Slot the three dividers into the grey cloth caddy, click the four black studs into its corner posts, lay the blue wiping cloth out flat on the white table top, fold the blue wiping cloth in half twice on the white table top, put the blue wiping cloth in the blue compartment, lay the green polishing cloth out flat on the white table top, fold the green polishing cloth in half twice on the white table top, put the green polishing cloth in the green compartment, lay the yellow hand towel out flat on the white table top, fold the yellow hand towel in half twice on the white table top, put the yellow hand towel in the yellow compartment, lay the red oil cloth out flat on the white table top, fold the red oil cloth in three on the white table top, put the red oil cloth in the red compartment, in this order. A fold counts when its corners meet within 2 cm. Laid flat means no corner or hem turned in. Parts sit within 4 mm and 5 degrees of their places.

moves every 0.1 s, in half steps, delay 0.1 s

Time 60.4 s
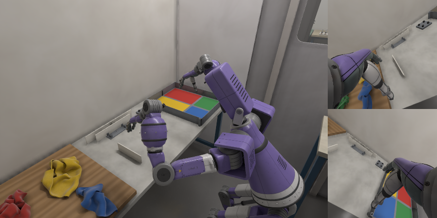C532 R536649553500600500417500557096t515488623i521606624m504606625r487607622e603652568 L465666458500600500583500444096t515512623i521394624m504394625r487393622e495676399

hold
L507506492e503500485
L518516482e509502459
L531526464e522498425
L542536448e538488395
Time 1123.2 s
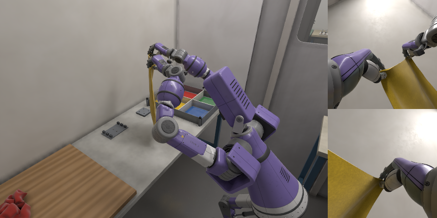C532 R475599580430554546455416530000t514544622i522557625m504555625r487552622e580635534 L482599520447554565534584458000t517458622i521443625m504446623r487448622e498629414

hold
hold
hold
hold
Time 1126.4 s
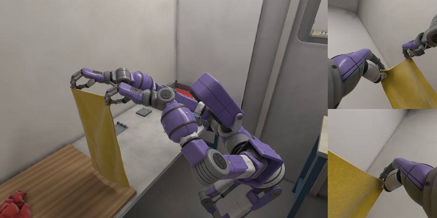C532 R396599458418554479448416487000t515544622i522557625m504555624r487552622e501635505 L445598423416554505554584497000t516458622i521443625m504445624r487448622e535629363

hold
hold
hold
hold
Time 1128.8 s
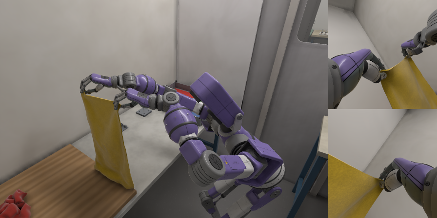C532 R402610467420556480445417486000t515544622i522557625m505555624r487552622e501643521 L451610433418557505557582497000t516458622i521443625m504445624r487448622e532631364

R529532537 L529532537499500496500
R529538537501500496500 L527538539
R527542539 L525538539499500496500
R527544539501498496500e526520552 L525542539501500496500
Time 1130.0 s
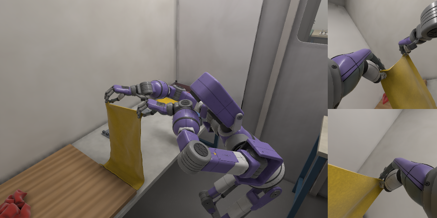C532 R421639493425564482438423484000t515543622i522557625m505555624r487552622e518658554 L469639459423564505564577497000t516458622i521443625m504445624r487448622e524633379

R525546539501500496500 L526544535499500494500e488502539
R526548541501500496500 L529544539499500494500
R523546540501500494500 L529544539499500494500
R523544538501500494500 L527546537501500494500
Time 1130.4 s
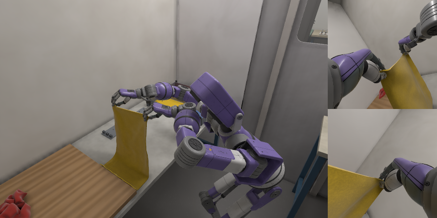C532 R426649501428566481436425484000t515543622i522557625m505555624r487552622e528662561 L476649467426567504567574496000t516458622i521443625m504445624r487448622e521634387

R522544536503500495500 L524544536
R521534528501500496500 L520534533499500496500e494504538
R517522519 L513526524e503490530
R510512510 L507514513
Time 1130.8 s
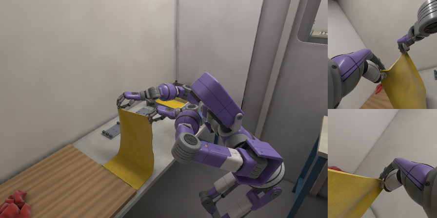C532 R431657508430569482433427483000t515543622i522557625m505555624r487552622e536664567 L480657474428569504569572496000t516458622i521443625m504445624r487448622e519637396

R503504503502500498500
hold
hold
hold
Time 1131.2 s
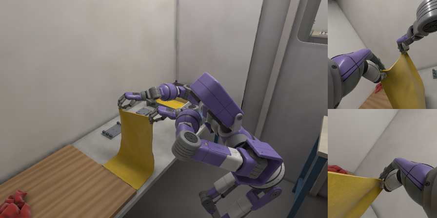C532 R432659509430570482432428483000t515543622i522557625m505555624r487552622e538665567 L481659475428569504569572496000t516458622i521443625m504445624r487448622e519636398

R500500500
hold
hold
hold
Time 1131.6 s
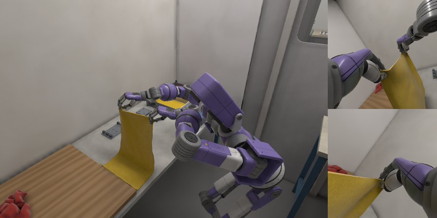C532 R432659509431570482432428483000t515543622i522557625m505555624r487552622e538665567 L481659475428569504569572496000t516458622i521443625m504445624r487448622e519636398

Lt501486494
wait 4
L500500498
R498500498 B499500500
R497500497 L497500497 B499499500
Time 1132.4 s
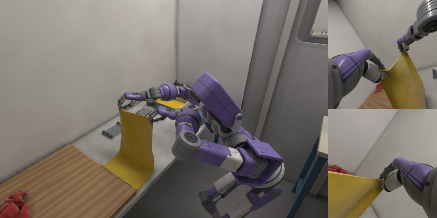C532 R432659509431570482432428483000t515543622i522557625m505555624r487552622e538665567 L481659475428569504569572496000t516458622i521443625m504445624r487448622e519636398

R497500497 L497500497 B498498500
R495500497 L495500495 B498497500
R495500495 L496500493 B497497500
R494500491 L494500491 B496497500
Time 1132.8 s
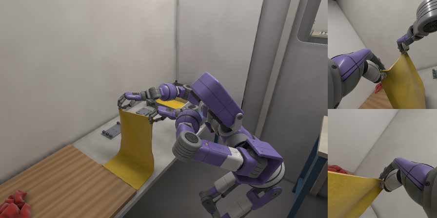C532 R432659509431570482432428483000t515543622i522557625m505555624r487552622e537665568 L481659475428569504569572496000t516458622i521443625m504445624r487448622e519636398

R495500489 L494498491 B496496500
R493500489 L493498489 B495496500
R492500490 L492500490 B495495500
R491498488 L491500488 B494495500
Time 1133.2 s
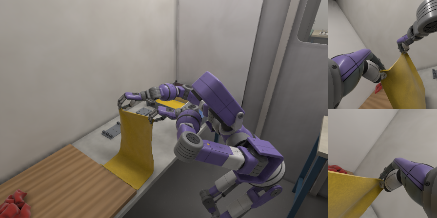C532 R432659509431570482432428483000t515543622i522557625m505555624r487552622e537665569 L481659475428570504569572496000t516458622i521443625m504445624r487448622e521637397

R491498486e486494493 L489500486 B494494500
R491500486 L491500486 B493494500
R488500484 L488500482 B493493499
R486500483 L488500482 B492493499
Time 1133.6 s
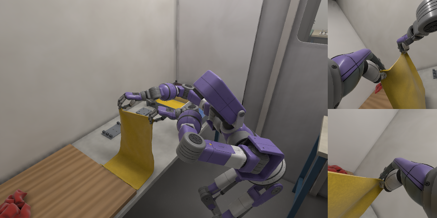C532 R432659509431570482432428483000t515543622i522557625m505555624r487552622e536664570 L481659475428569504569572496000t516458622i521443625m504445624r487448622e523637397

R485500481 L488500482e506496480 B492492500
R487500480 L487500480 B491492500
R485500481 L485500481 B491491500
R485500479 L485500479 B491491500
